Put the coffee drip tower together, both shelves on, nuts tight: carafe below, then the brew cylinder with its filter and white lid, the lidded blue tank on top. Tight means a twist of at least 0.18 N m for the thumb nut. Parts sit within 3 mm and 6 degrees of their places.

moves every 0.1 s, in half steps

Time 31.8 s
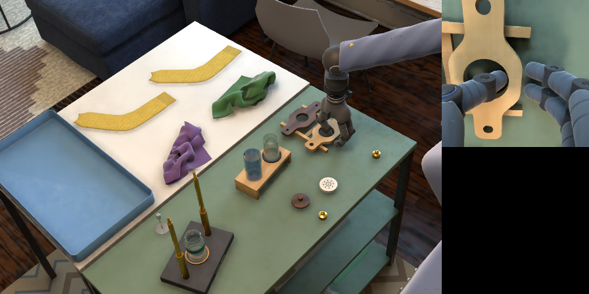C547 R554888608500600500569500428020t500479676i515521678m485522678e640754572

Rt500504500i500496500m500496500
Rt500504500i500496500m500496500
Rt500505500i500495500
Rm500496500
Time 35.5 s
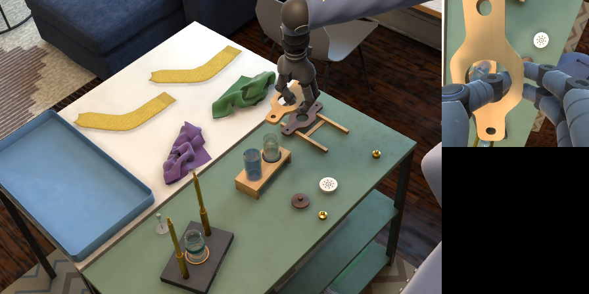C547 R518806567500600500582500443006t500486676i515514678m485515677e622699553

R440462446498494499500
R434472439498496499500e466454467
R433480436500496500500e460442456
R431490436500494500500e458458464
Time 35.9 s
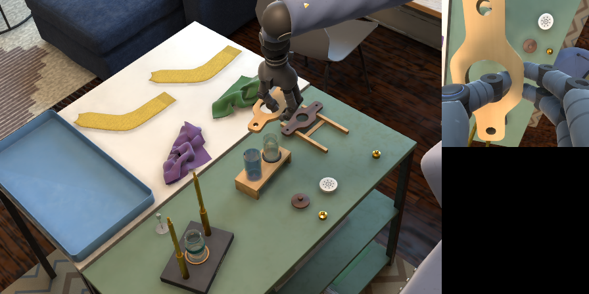C547 R505800554501600500584500446006t500486676i515514678m485515677e610691547

R430498438500494500500e460480477
R433502441e461490484
R434502444499496502500e462490483
R432500438499494502500e459488479
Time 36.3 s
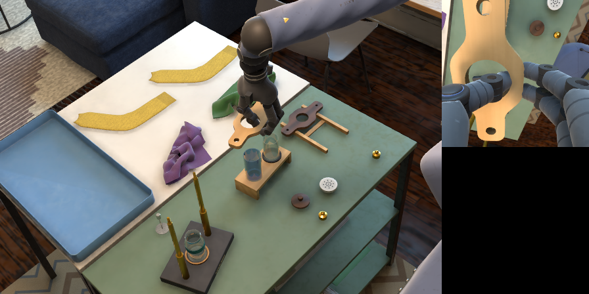C547 R490799541500600500586500449006t500486676i515514678m485515677e597689542

R431498436e454488475
R429498435500496500500e452490474
R429502435500496500500e450492474
R430506438497496501500e451492472
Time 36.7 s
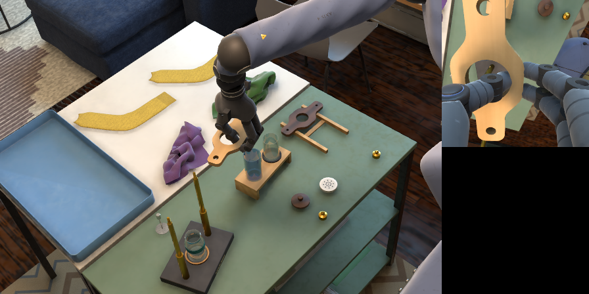C547 R476799526501600500587500451006t500486676i515514678m485515677e582688536

R430506438497496501500e451494472
R432502438500496500500i500480491
R430498438500494500500
R428500437
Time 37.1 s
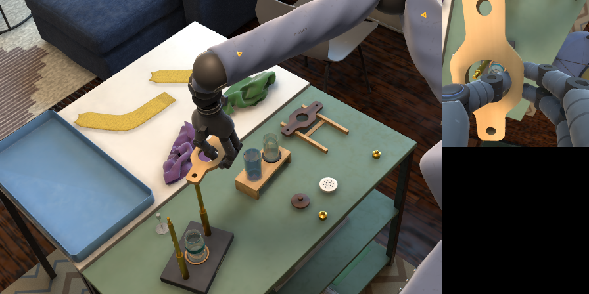C547 R461798512501600500589499454006t500486676i515514678m485515677e568689529

R430504438499496502500
R432508438499496502500
R435512442499496502500e451496457
R444520452500496500500e459500462
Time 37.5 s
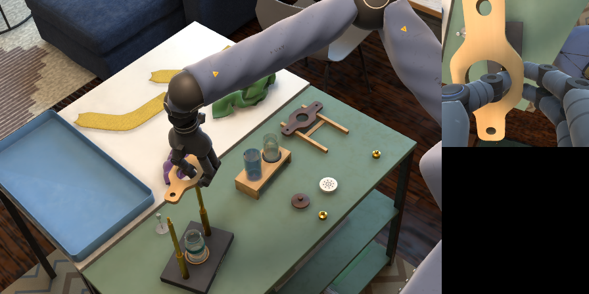C547 R448800499501600500590499457006t500486676i515514678m485515677e554691520

R458526466
R474532483
R489530496
R497520501
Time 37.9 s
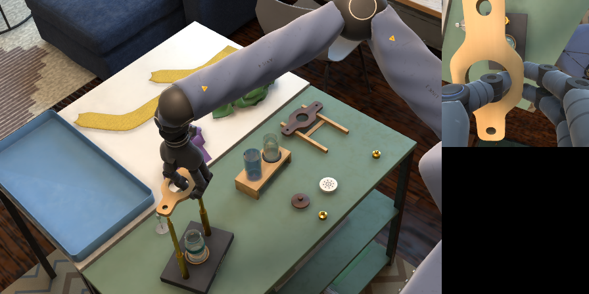C547 R443805495501600500591499458006t500486676i515514678m485515677e547694517

hold
R499502502
hold
R497504501
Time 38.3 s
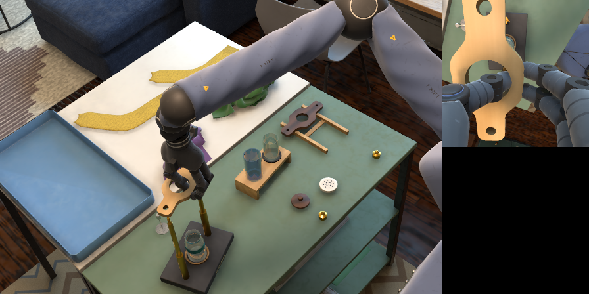C547 R444805495500600500591499458006t500486676i515514678m485515677e548695518

R494508498503500499500
R493510495
R493512495
R494514498501500498500
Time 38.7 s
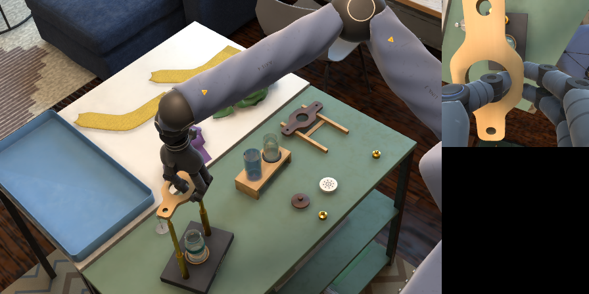C547 R443807495501600501591499457006t500486676i515514678m485515677e546695517

R496516500
R497516501
R497514501
R497514501
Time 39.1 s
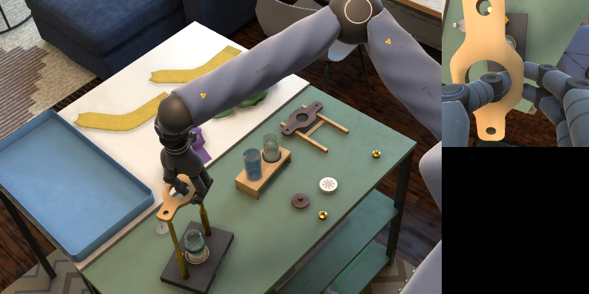C547 R443809494502600501591499457006t500486676i515514678m485515677e545696517

R498514499
R497512501
R497512501
R497512501
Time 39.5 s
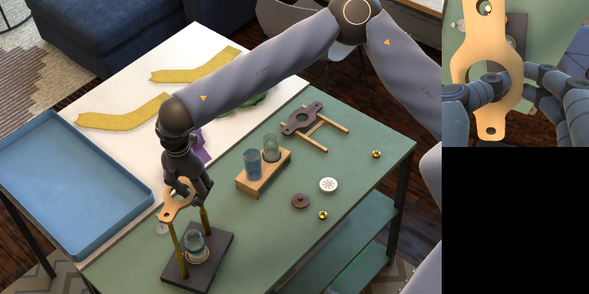C547 R443812494502600501591499457006t500486676i515514678m485515677e545698517

R497512501
R497512501
R497514501
R497514501
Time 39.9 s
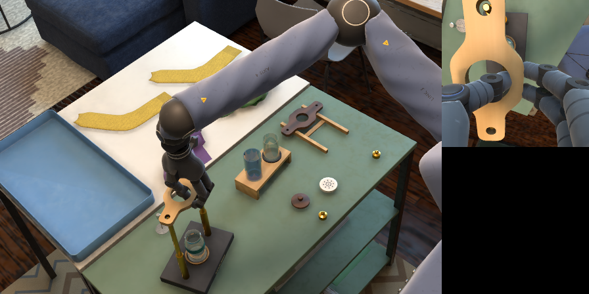C547 R443814494502600501591499457006t500486676i515514678m485515677e544699518

R497512501
R497512501
R497512501
R496512500
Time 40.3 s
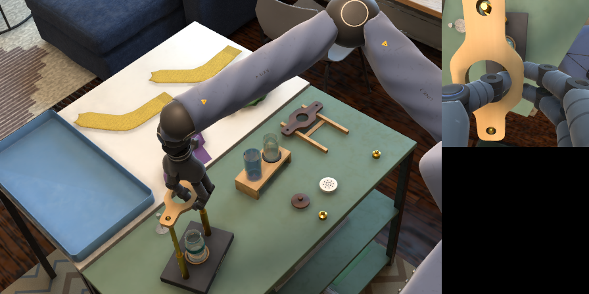C547 R443815494502600501591499458006t500486676i515514678m485515677e544700519

R496510500
R497506501
hold
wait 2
R497504501
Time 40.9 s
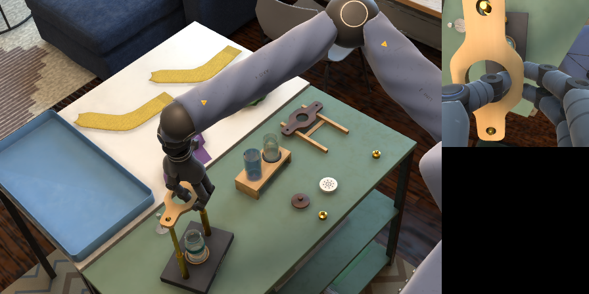C547 R443816494502600501591499458006t500486676i515514678m485515677e544700519

R499504502500502500500
hold
R497506501
hold
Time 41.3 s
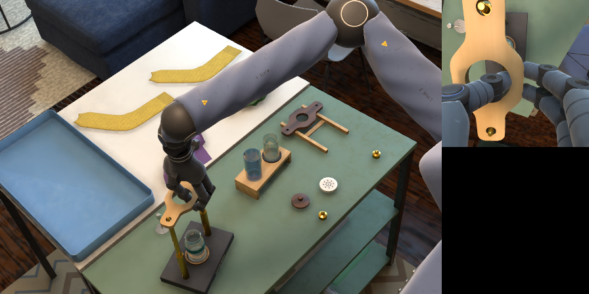C547 R444816494502600501590499457006t500486676i515514678m485515677e544701519

R497506503
R497506503
R497506501
R498506499
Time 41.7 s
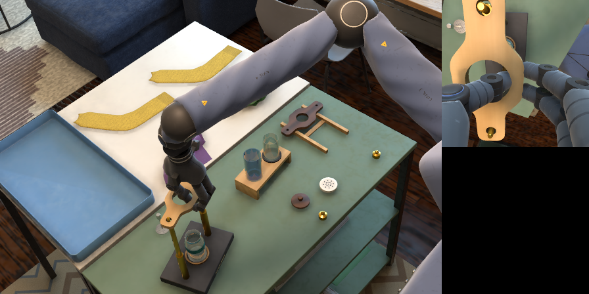C547 R444817495502600501590499457006t500486676i515514678m485515677e544701519

R498506499
R497508501
R495508502
hold
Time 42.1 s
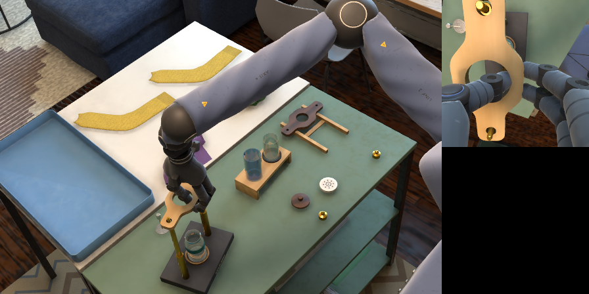C547 R443818494502600501590499457006t500486676i515514678m485515677e544702520

R497506501
hold
R497506501
R497508503
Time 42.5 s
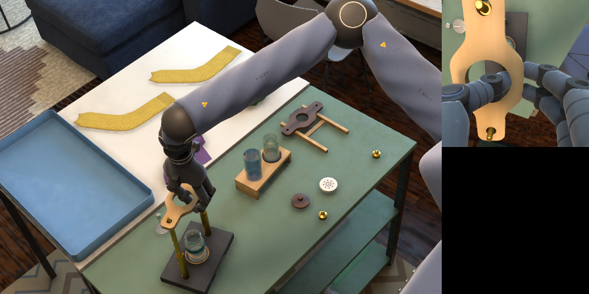C547 R444818494502600501590499457006t500486676i515514678m485515677e544702520

R497508501
R496508500
R496510500
R497512501
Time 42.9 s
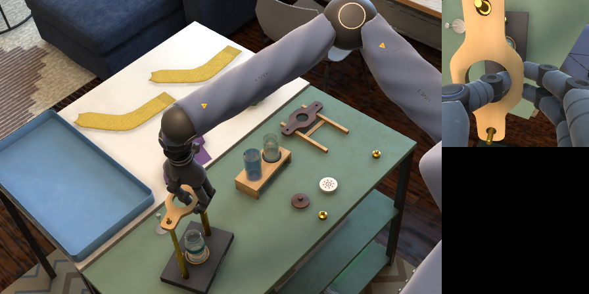C547 R443820494502600501590499457006t500486676i515514678m485515677e543703520

R497514501
R497514501
R497514501t500521490i500479491
R499510504
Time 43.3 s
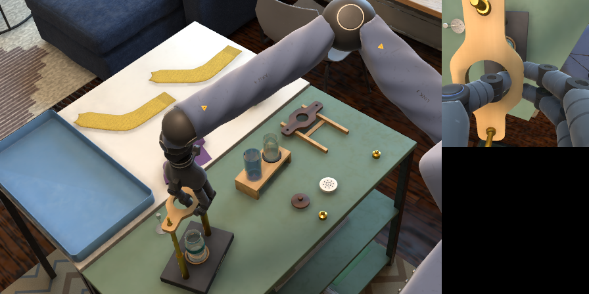C547 R443822494502600501590499457006t500486676i515514678m485515677e543704521

hold
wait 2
R497506501
R497510501
R496514500
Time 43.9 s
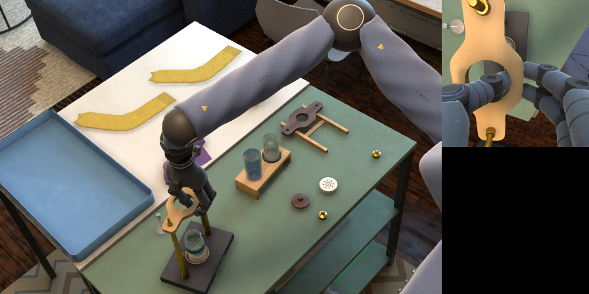C547 R444823495502600501590499457006t500486676i515514678m485515677e543704521

R496514500e505490498
R497514501
R499514502
R497516501
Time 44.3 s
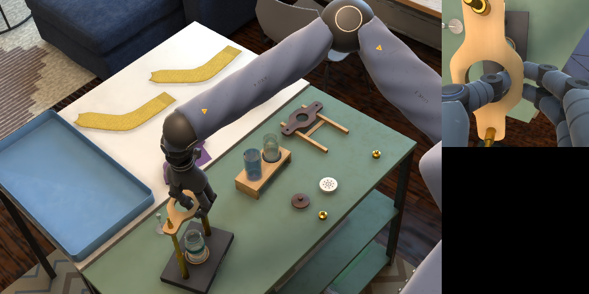C547 R444825495502600501590499457006t500486676i515514678m485515677e542705521

R497514501
R497514501
R497516501
R497516501
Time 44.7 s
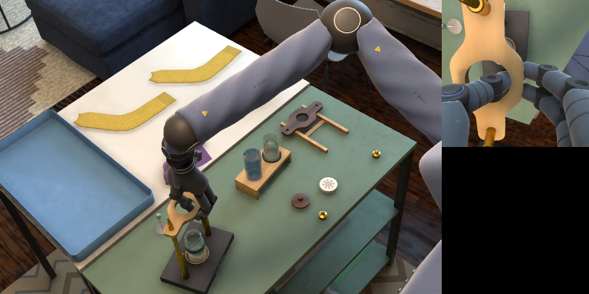C547 R444828495502600501590499457006t500486676i515514678m485515677e542707522

R497516501
R497516501
R497516501
R497514501
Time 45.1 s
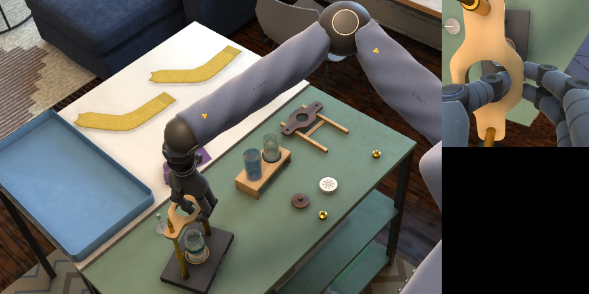C547 R444830495502600501590499457006t500486676i515514678m485515677e541708522

R497514501
R497514501
R497514501
R497514501
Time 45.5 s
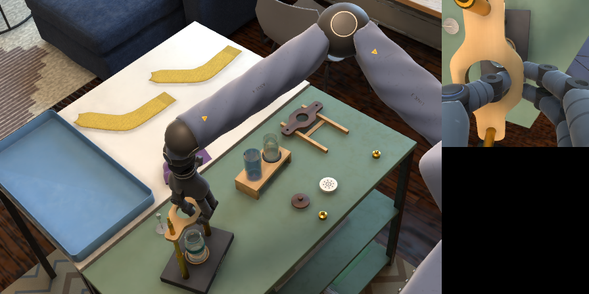C547 R444833495502600501590499457006t500486676i515514678m485515677e541710523

R497514501
R497516501
R498516499
R498516499
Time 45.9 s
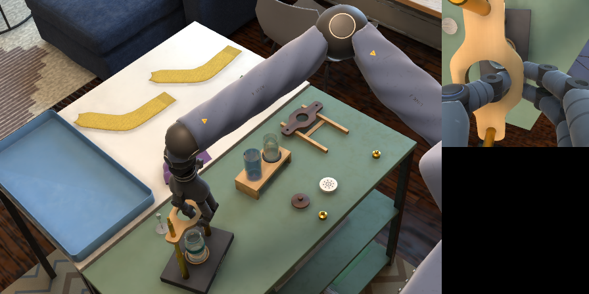C547 R444835494502600501590499457006t500486676i515514678m485515677e540712523

R497514501
R497514501
R497514501
R497514501
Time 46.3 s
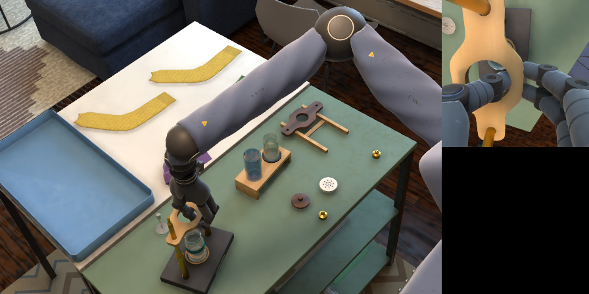C547 R444838494502600501590499457006t500486676i515514678m485515677e539713524

R497514501
R499514502
R499516502
R497516501
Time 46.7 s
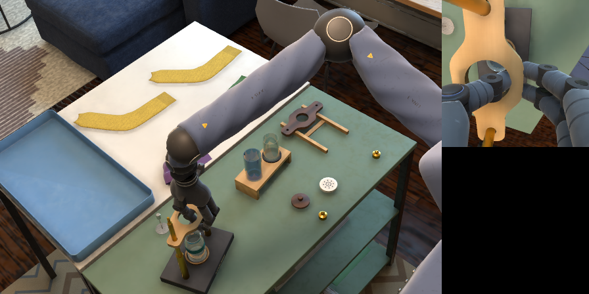C547 R444840494502600501590499457006t500486676i515514678m485515677e539714524

R497516501
R497514501
R497514501
R497516501
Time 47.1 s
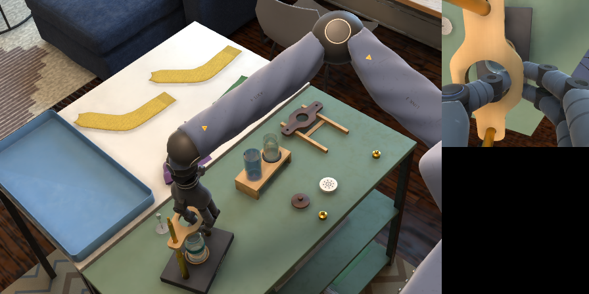C547 R444843494502600501590499457006t500486676i515514678m485515677e538716524

R497516501
R495516502
R495514502e501492496
R497514501e503490497
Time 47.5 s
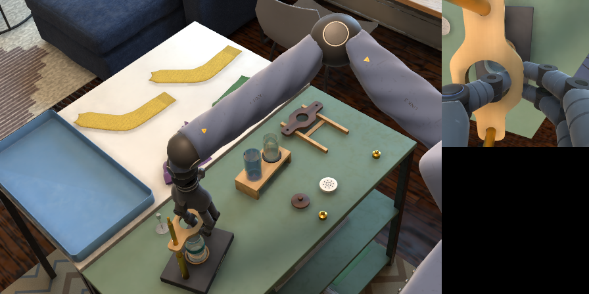C547 R443845495502600501590499457006t500486676i515514678m485515677e537718524

R497514501
R497514501
R497514501
R498516499
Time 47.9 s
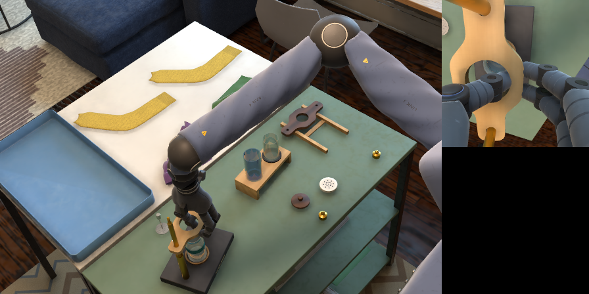C547 R443848495502600501590499457006t500486676i515514678m485515677e537719525

R500516500
R499516502
R499516502
R497516501
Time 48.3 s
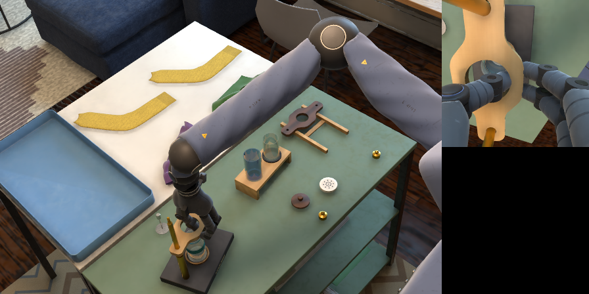C547 R444850495502600501590499457006t500486676i515514678m485515677e537720525

R497514503
R497514503
R497514501
R497516501
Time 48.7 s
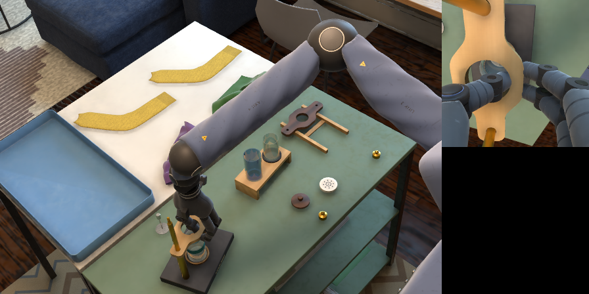C547 R444853495502600501590499457006t500486676i515514678m485515677e536722525

R497516501
R498514499
R498512499
R497510501
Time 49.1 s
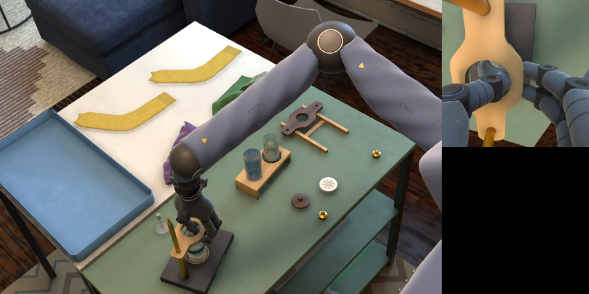C547 R444855495502600501590499457006t500486676i515514678m485515677e535724526

R497508501
R497506501
R497508501
R497508501
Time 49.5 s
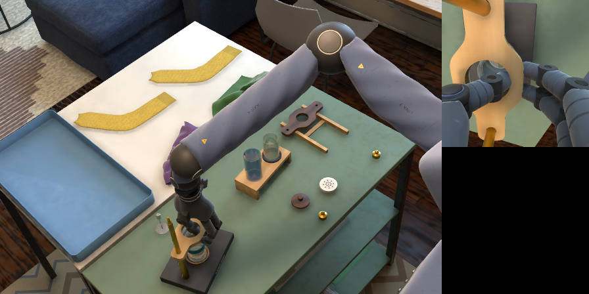C547 R444856495502600501590499457006t500486676i515514678m485515677e535724526

R497508501
R497506501t500521490i500479489m500483492
R497506501
R497508501
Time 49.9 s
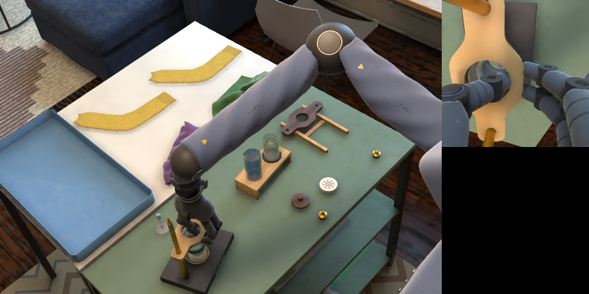C547 R444857495501600501590499457006t500486676i515514677m485515677e535725526

R497510501
hold
R497504501
hold
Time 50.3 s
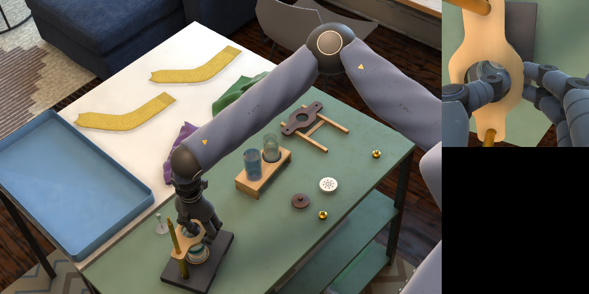C547 R444857495501600501590499457006t500486676i515514677m485515677e535725526

hold
hold
hold
hold
Rt500515494i500485494m500488496
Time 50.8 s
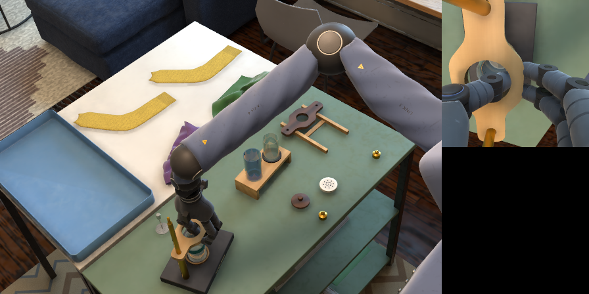C547 R444857495501600501590499457006t500486676i515514677m485515677e535725526

Rt500504499i500495499m500496499
Rt500499500i500501500m500501500
Rt500498500i500502500m500502500
Rt500497499i500503499m500503499
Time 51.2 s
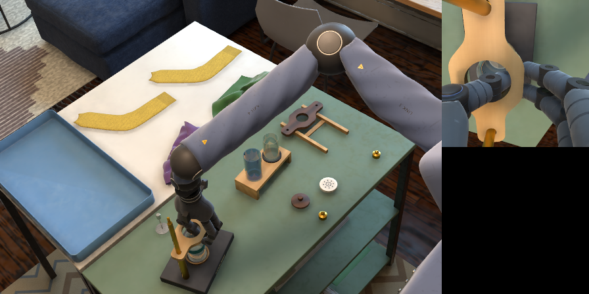C547 R444857495501600501590499457010t500484677i515516678m485517677e535725526

R498504499t500495500i500504500m500504500
Rt500490500i500508500m500508500
Rm500506501
Rt500495500
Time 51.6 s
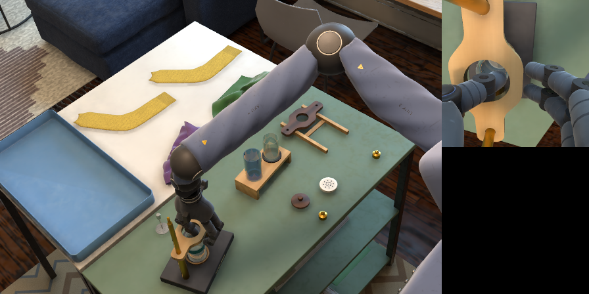C547 R444857494501600501590499457025t500475676i515523678m485523677e535725526

hold
hold
hold
R497488501t500495500i500505500m500506500
R497470503499500502500t500486500i500514500m500514500
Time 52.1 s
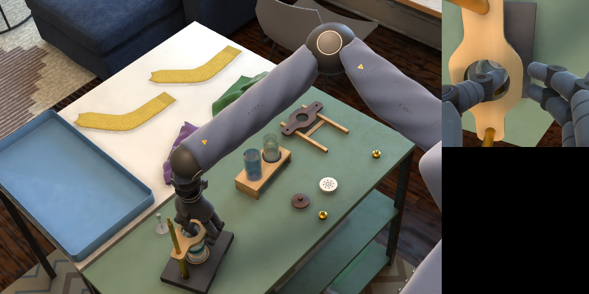C547 R444856494502600501590499457029t500473676i515525678m485525678e535724526

R497448501t500479500i500521500m500521500
R499432502497498501500m500517500
R502416501
R504410500
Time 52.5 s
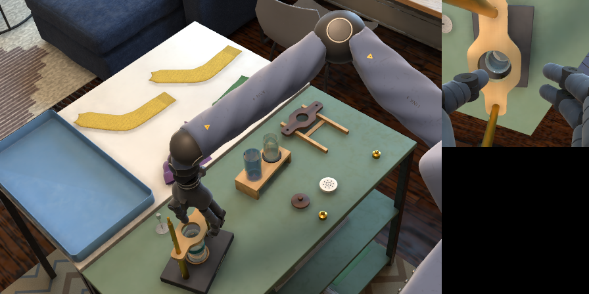C547 R444841494500600500591500458069t500453676i515545678m485545678e540715526

R505408498e532430485
R503410499e532428480
R502410501e532432480
R502410501e532436480
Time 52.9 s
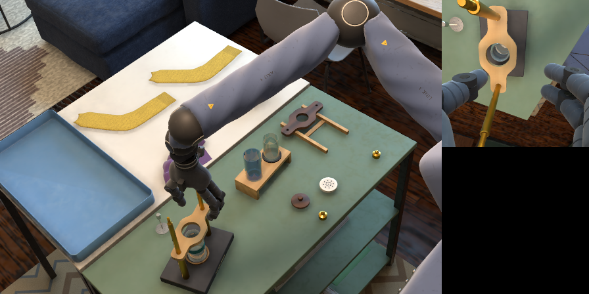C547 R446820494500600500591500458071t500452676i515546678m485546678e546702523

R506412507e536438480
R511416515500502500500e539440483
R520430536498506499500
R531448558499508497500
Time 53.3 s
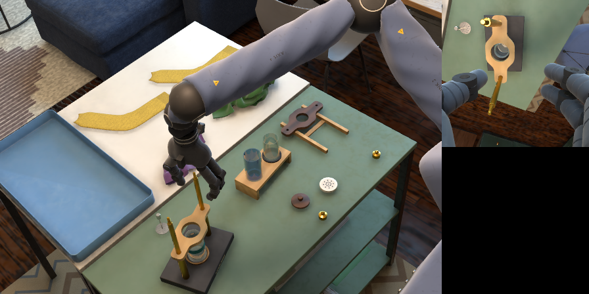C547 R449801497499600500590501456071t500452676i515546678m485546678e554692521

R539476576501510498500
R540496583500510500500
R542506584498510499500
R544508584501510498500
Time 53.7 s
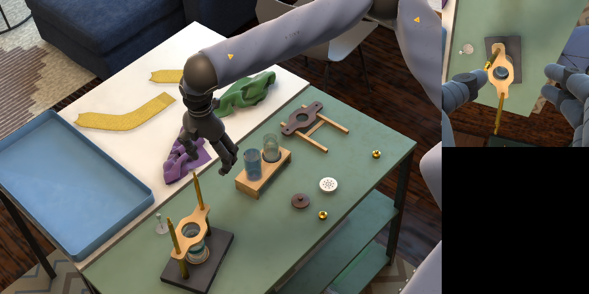C547 R458798514499600499586500449071t500452676i515546678m485546678e565691529

R544510584501510498500e558490527
R542512584501510498500e558490527
R540512583501510498500e558494527
R541512585501510498500
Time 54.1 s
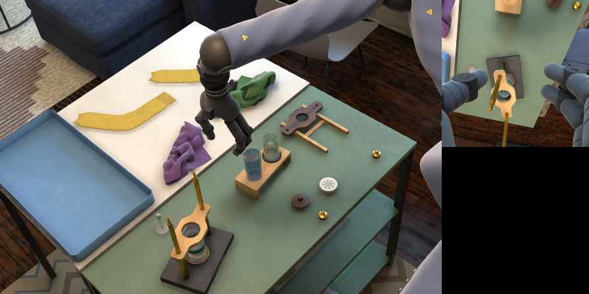C547 R468799532500600500582500443071t500452676i515546678m485546678e575692535

R542512584500510500500
R545512582500510500500
R545510582503512499500
R544508584503512499500e555494518
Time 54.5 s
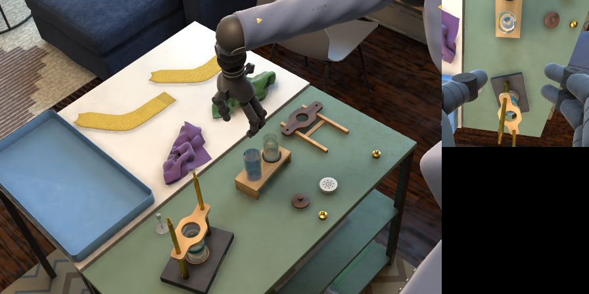C547 R479801551500600500577500436071t500452676i515546678m485546678e585694542

R542510584500510500500e553494517
R540514583500510500500
R537528579501510498500
R535546574501508498500
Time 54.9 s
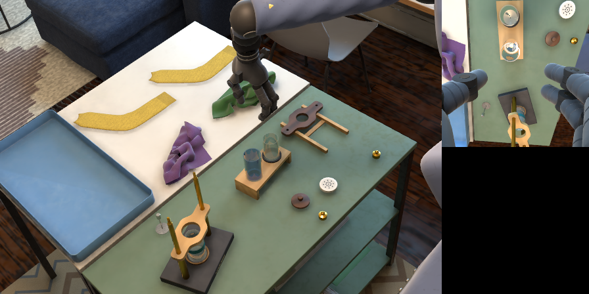C547 R489804568500600499572500431071t500452676i515546678m485546678e592697546

R527564562502506501500
R523578550502506501500
R517586537501506498500
R512590529e521534523
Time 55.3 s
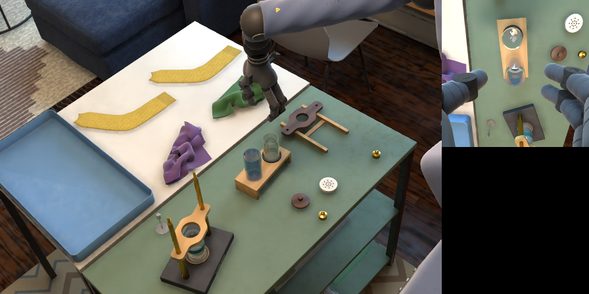C547 R495819580500600499569499427071t500452676i515546678m485546678e595706553

R507592525502502501500e521534523
R507590525502504501500e521536523
R507582520
R506570517
